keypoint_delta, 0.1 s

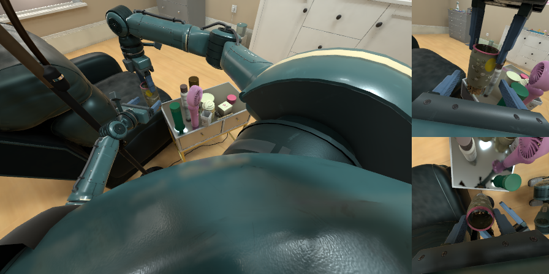R -240 346 494, 0 100 0, 71 0 -70, 58. L -248 399 456, 21 24 95, 98 0 -22, 87. Camera 571, 0 83 56, 100 0 0

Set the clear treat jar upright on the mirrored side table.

R512509535506499494493499508 L497497480499500501499500501
